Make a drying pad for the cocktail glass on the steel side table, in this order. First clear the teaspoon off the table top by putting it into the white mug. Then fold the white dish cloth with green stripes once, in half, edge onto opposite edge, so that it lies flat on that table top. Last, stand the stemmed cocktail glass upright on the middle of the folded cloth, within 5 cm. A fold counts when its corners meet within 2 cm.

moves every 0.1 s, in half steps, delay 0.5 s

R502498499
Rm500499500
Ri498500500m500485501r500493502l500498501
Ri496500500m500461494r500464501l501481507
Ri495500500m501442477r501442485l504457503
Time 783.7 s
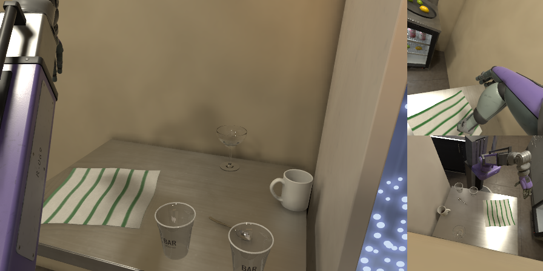C523 R398546441500600500454500589093t515490622i521603619m504605623r487605619l472601598e418511399

Rm502448466r503439464l509439482
Rm502470470r504461461l509451468
Ri499500500m501489483r503483472l507474470
Rm501497493
Rr500499495
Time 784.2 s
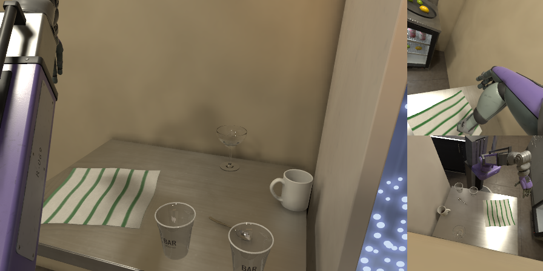C523 R398546441500600500454500589080t515490622i518603619m504567618r487571621l473582605e418511398

R500496500r500499498l501499498
R502484499r500500498l501499498e500484500
R502466499e500468500
R502450499l501500499e500452500
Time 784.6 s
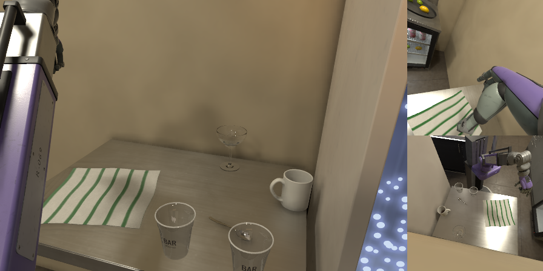C523 R398546441500600500454500589065t515490622i516603619m506537588r491532581l481533574e418511398

R502440499e500442503
R502438499e500440500
R502444499e500444500
R502446499e500448500
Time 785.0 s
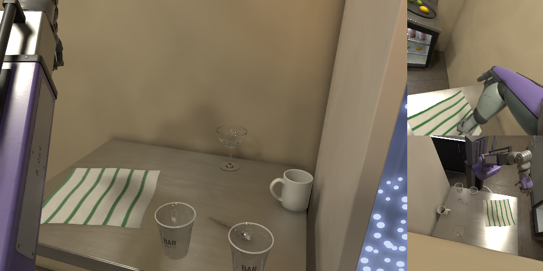C523 R398543441500600500454500589064t515490622i516603619m506536587r491531579l482532571e418508398

R500450500e500450500
R502450499e500450500
R502452499e500452500
R503456500e500456500
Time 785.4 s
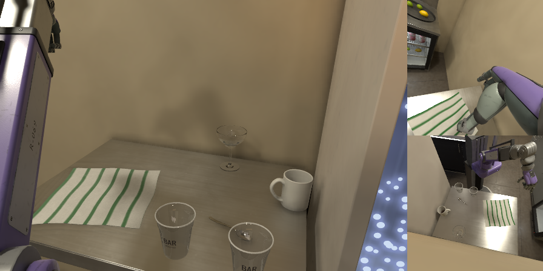C523 R398533441500600500454500589064t515490622i516603619m506536587r491532578l482532571e418497399

R501472502e503470500
hold
hold
R502498499
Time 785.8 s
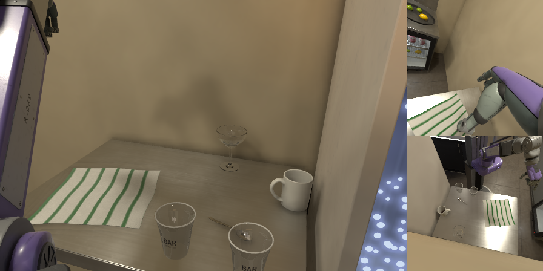C523 R398522441500600500454500589064t515490622i516603619m506536587r491532578l482532571e418488398

hold
hold
R515516503502494493500t500502500i500499500
R530536510507486487500t500505500i500496501
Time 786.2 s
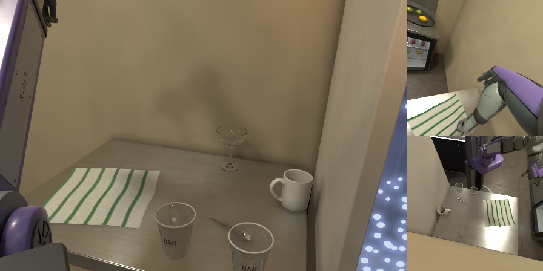C523 R398520441500600500454500589064t515490622i516603619m506536587r491532578l482532571e418484399

R548556513510478480500t500508500i500493502
R558564516512474476500t500510500i499491503
R564570514511472474500t500510499i499490501
R570574512511470474500t500511494i499489495
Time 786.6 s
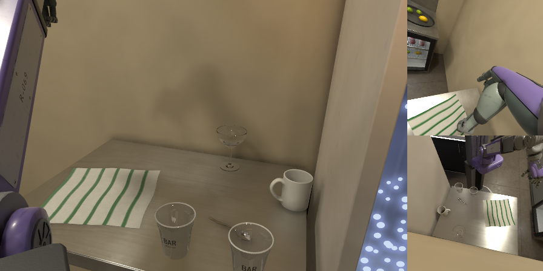C523 R399520441501600500453500588064t515490622i516603619m506536587r491532578l482532571e419485399

R574576508509468475500t500511488i500489489
R579576505509466475500t500509487i501490485
R581576501507466477500t501509490i502490489
R585576495506464478500t501509493i502490494
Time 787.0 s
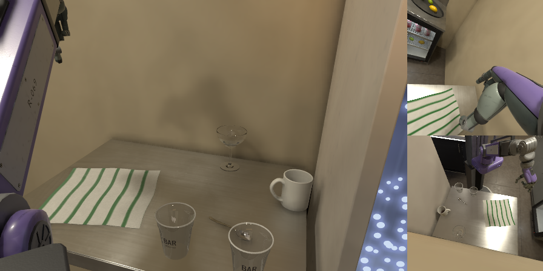C523 R409532445515599508440502580048t515501622i515593621m506536587r491532578l482532571e424495400

R587576491503464480500t502510495i502490498
R591574488499462483500t501507498i500498499
R593572484498464484500t500505499i501493498m500499499r500499498l501500499
R594570481496464485500t500501500i500498500m499500500r500500499l501500500
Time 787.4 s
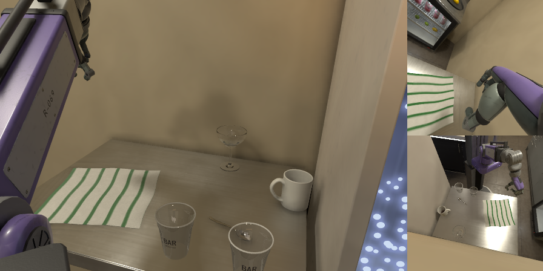C523 R424547446527595518425509565028t516514609i516579607m506536587r491532578l482532571e434507399

R593568477495464486500t500502499i500497500
R593566474491462489500m500501501
R595564470490462490500t500506498i501492497m500499498r500499498l501500499
R596562467487464490500t501500500i500499500m500500501r499500500l500501501
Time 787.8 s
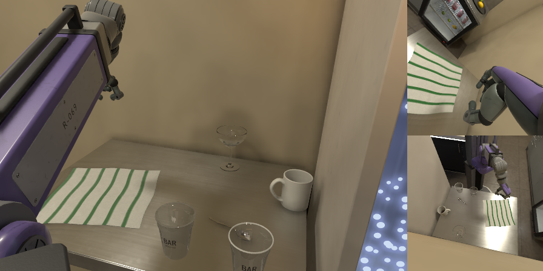C523 R441561445532591527413517546015t517524605i517571605m507536587r491531578l482532570e448518399

R596560464485464491500t500502500i500498500m500500501r500500499
R595556463484464492500t500499501i499504501m500501501r500500501
R595554460482464493500
R597554459481466495500
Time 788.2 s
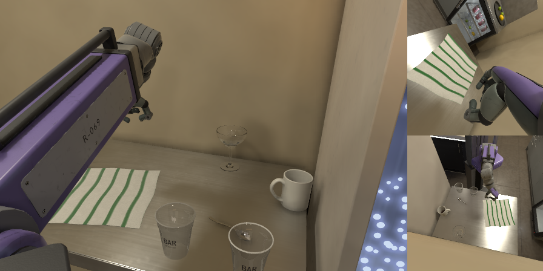C523 R459574440531590531406525522010t517527603i518567605m506536586r491531578l482532570e463527399

R596552457478466494500
R596550454478466494500r500500499
R595548453475466494500
R593546451475466497500
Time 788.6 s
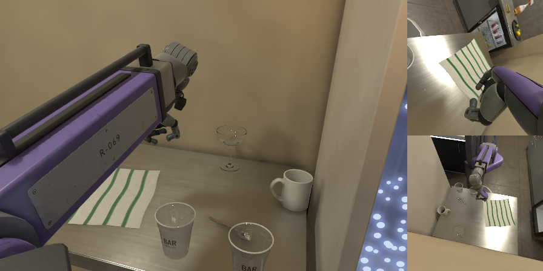C523 R477585433528591530405530497009t517528604i518568605m506536587r491531579l481533571e479535401

R586548454475468497500
R576550457476474498500
R551550471481482502500
R529548485486490505500
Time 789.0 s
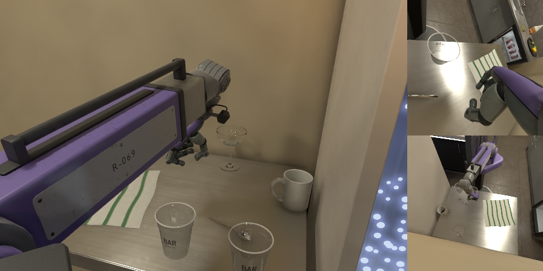C523 R495595425524594524409531472010t517527604i517569605m506536587r491531578l482533571e494542403

R512532496
R503514498496500501500
R499502498
hold
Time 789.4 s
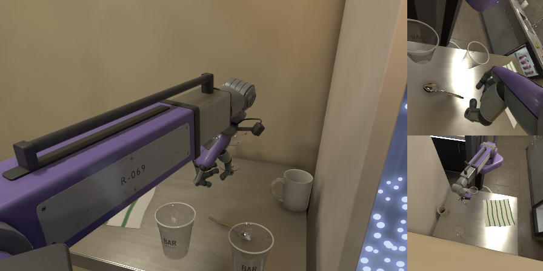C523 R509605416520597514416525452010t517527604i517569605m506536587r491531578l482533571e506550406

hold
hold
hold
R498496501
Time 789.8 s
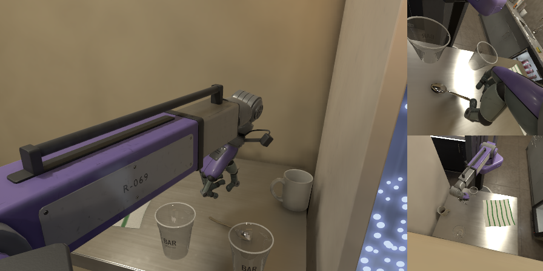C523 R511610416518598511416521450010t517527604i517569605m506536587r491531578l482533571e508554407

hold
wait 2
R494528502498500507500
R490558507493502513500
R489582511489502519500
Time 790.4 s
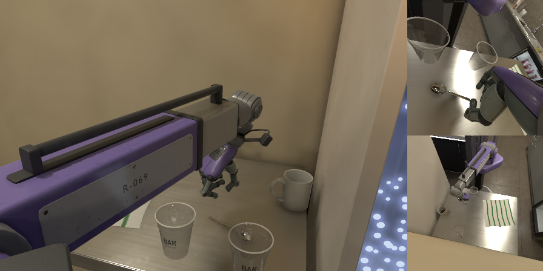C523 R510609416519598511416522450010t517527604i517569605m506536587r491531578l482533571e508554407

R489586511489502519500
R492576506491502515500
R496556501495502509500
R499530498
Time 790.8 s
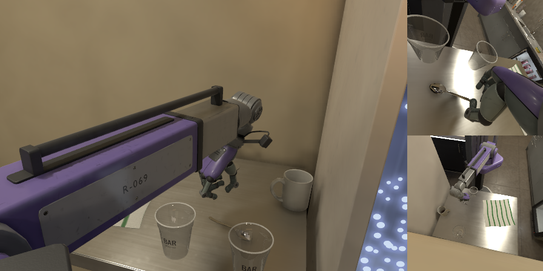C523 R509614416515598509415517449010t517527604i517569605m506536587r491531578l482533571e509559409

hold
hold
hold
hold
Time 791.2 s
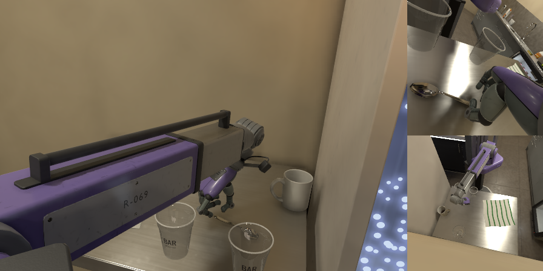C523 R508629418505600502414506450010t517527604i517569605m506536587r491531578l482533571e513573413

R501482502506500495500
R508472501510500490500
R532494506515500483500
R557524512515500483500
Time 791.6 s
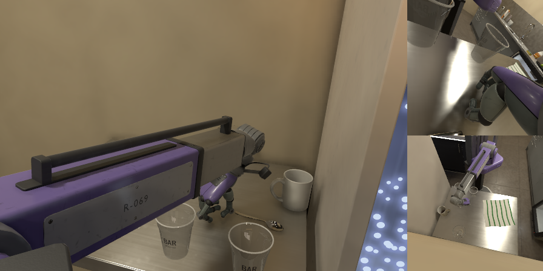C523 R508630418505600502414505450010t517527604i517569605m506536587r491531578l482533571e513575413

R569510518504498495500
R563476517490494507500
R543480513487494513500
R519510505489496511500
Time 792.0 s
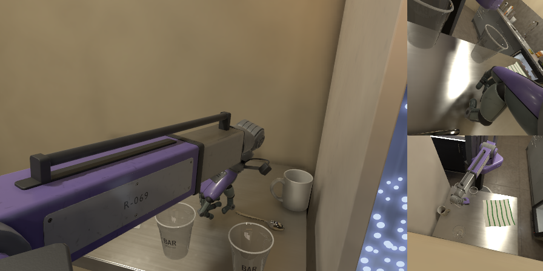C523 R510627418510599508414513451010t517527604i517569605m506536587r491531578l482533571e513571411

R503522500
hold
R497502500500500500500
hold
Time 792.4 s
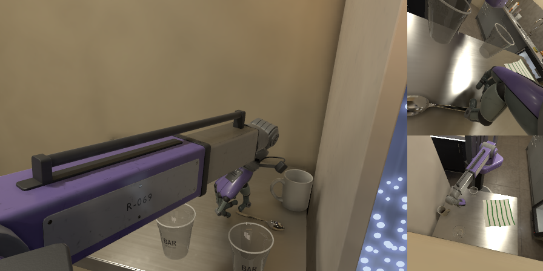C523 R522628422508600506415510448010t517527604i517569605m506536587r491531578l482533571e524571416

hold
R503498500500484500500
R506498501500468500500
R507498502500458500500
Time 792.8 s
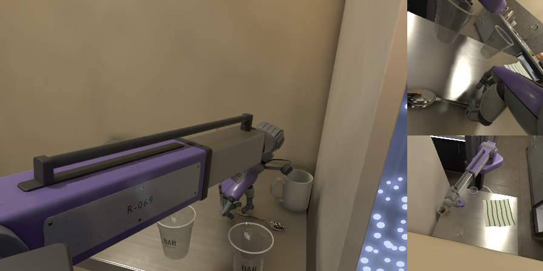C523 R522630422506600504415507447010t517527604i517569605m506536587r491531578l482533571e525575418

R502500506499462498500
R499498506499476498500
hold
hold
hold
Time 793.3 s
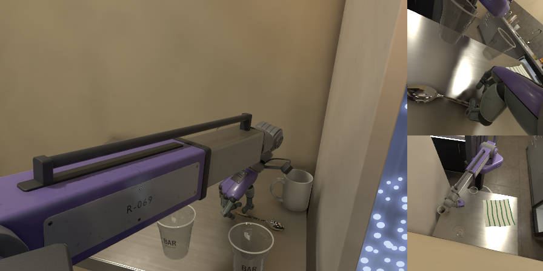C523 R523630422505600505423507437010t517527604i517569605m506536587r491531578l482533571e524575421

R506500505500510500500
R515502509500522500500
R520502513500528500500
R519502511500526500500
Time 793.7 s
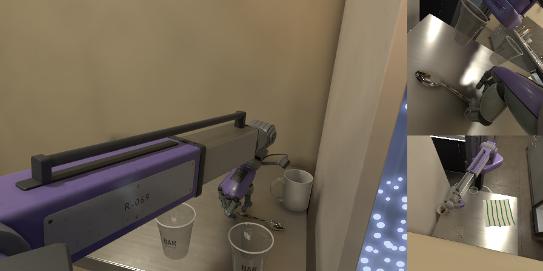C523 R523630423505600505432507427010t517527604i517569605m506536587r491531578l482533571e522575423

R510500507500516500500
hold
hold
hold
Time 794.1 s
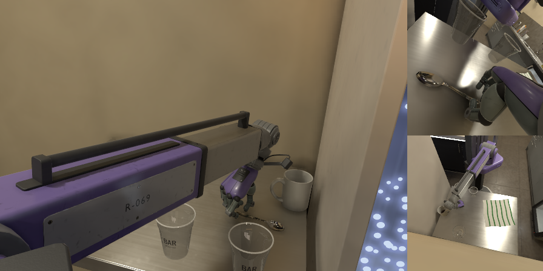C523 R525631424505600504425507435010t517527604i517569605m506536587r491531578l482533571e526575423

R500500500
R500504500
R499508498
R499510498
R499510498
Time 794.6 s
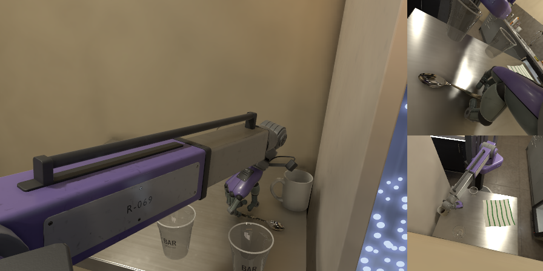C523 R527631425506600504420507440010t517527604i517569605m506536587r491531578l482533571e529575423

R500510500
R500498500i500500501
R500496500
Ri499501502
Ri500500501
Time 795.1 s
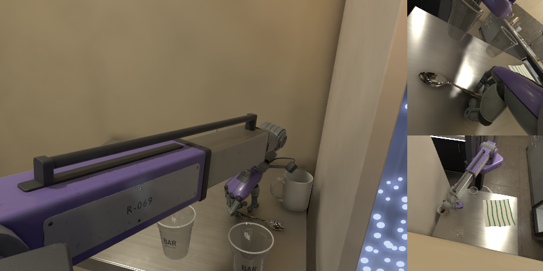C523 R527632425505600504420507440010t517527604i518568604m506536587r491531578l482533571e529577423

hold
hold
Rt500503500i500497500
Rt500505500i500495500
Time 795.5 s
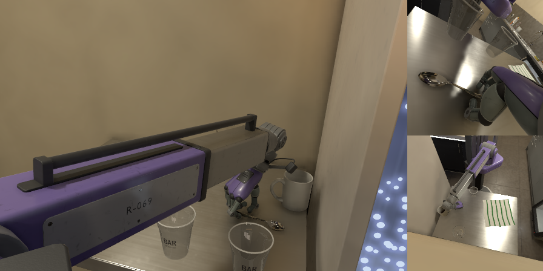C523 R527632425505600504420506440010t517527604i517568605m506536587r491531578l482533571e529577423

hold
Ri501495499
Rt500502500i501495499
Ri501495499
Rt500502500i500495499
Rt500503500i500495499
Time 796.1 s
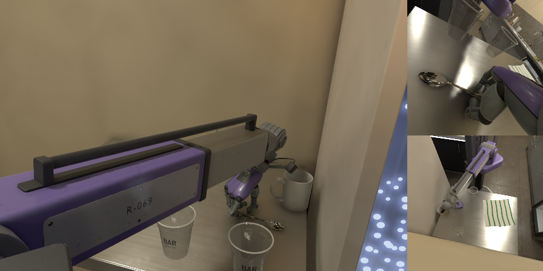C523 R527632425505600504420507440004t517531604i518564605m506536587r491531578l482533571e529577423

Rt500504500i500495499
Rt501504500i501496499
Rt500504500
Rt500504500
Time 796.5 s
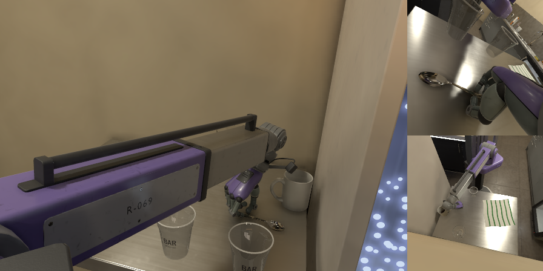C523 R527632425506600504420507440000t517533604i519558604m506536587r491531578l482533571e529577423

R500500500t500501499
Rt500501498i500497498m500499499r500500498l501500499
Rt501502497i501496497m500498496r500499496l501499496
Rl502499496
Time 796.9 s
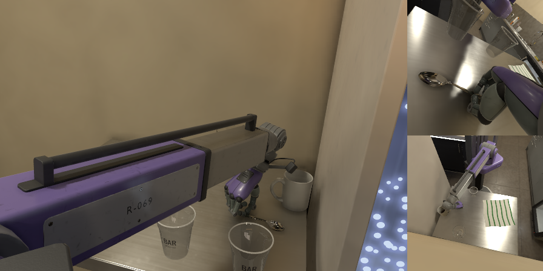C523 R527632425506600504420507440000t518538604i520554603m506536587r491531578l482533571e529577423

Rt501504498i501496498m500498496r500499496l502499496
R499498498m501498496r500499496l501499496
R499494498502500499500m501499496r500499496l501499496
R499490498503500498500t500504498i500497499m500499496r500499496l501500497
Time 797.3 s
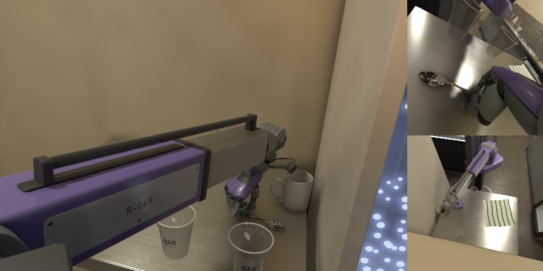C523 R527632425506600504420507440000t517539604i520552602m506535585r491531577l482532569e529577423

R497486500t500505498i500496498m500499496r500499496l501500497
R497484500502500496500m500499496r500499496l501500497
R497482500m500499496r500499496l501500497
R499480498502500496500i500498498m500499496r500499496l500500497
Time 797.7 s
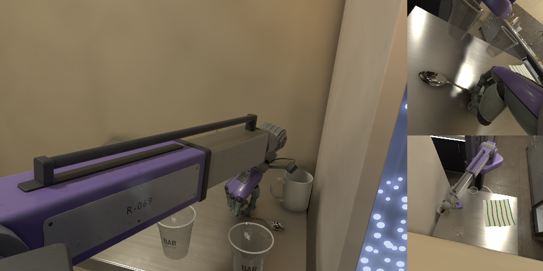C523 R527632425506600504420507440000t518539603i521550601m507533580r492530573l483531564e529577423

R499478498503500498500t501505497m500500496r500500496
R499476498503500498500
R499474498503500498500m500501498r500500497l501500499
R499476498502500496500t501505498m500500498r500500497
